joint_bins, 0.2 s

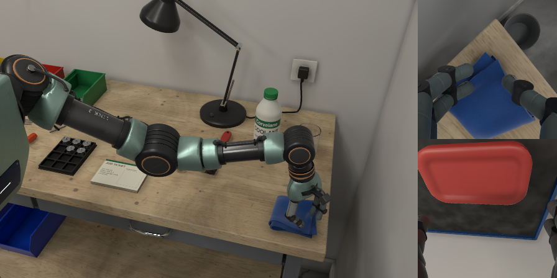R joints 46 -5 87 -14 -112 -95, 655 -238 203, 34 -15 -93, 2 99 -15, 126, tips 0 -75 146, 12 74 147, -12 74 147. L joints 50 16 51 10 -88 35, 692 398 63, 23 5 -97, -68 -71 -20, 32, tips 0 25 145, 12 -24 147, -12 -23 147. Torso joints 783. Camera 639 -389 877, -21 77 -61, 96 27 1

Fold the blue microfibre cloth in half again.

128 128 128 128 128 128 255 128 128 128 128 128 128 128 128 128 126 127 131 125 127 176 64 128 128 128 128 128 128 128 128 128 128
